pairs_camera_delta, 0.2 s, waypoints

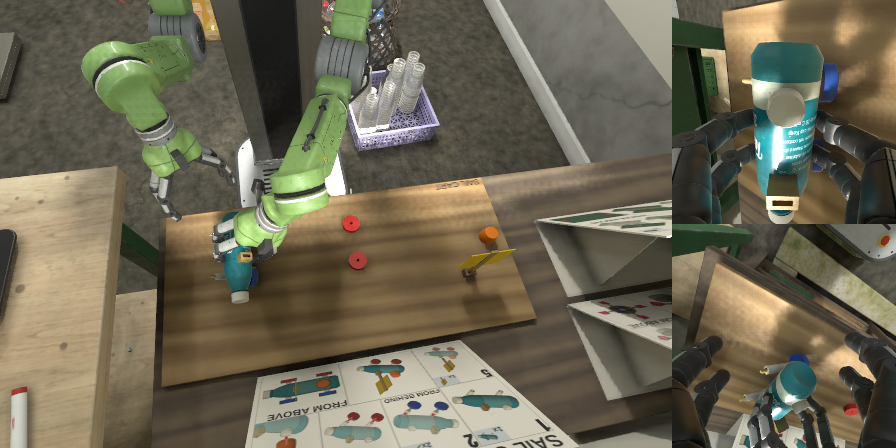R -277 -64 689, 11 57 81, 75 -59 31, 110, tips 18 -63 147, 18 63 147, -18 62 147, -18 -62 147. L -198 52 685, -57 42 71, 80 9 60, 46, tips 19 31 146, 18 -31 146, -18 -31 146, -18 31 146. Base. Camera 740, 5 -41 -91

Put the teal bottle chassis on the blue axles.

R: grip=-1 thumb thumb_x=+0 thumb_y=+0 thumb_z=+0 index index_x=+0 index_y=+0 index_z=+0 middle middle_x=+0 middle_y=+0 middle_z=+0 ring ring_x=+0 ring_y=+0 ring_z=+0 | L: position x=-3 y=+1 z=+2 rotation rx=+1.2 ry=+8.6 rz=-3.4 grip=-15 thumb thumb_x=+0 thumb_y=-21 thumb_z=-6 index index_x=+0 index_y=+32 index_z=-11 middle middle_x=+0 middle_y=+32 middle_z=-11 ring ring_x=+0 ring_y=-32 ring_z=-11 | base forward=+0 left=+0 turn_left=+0.0
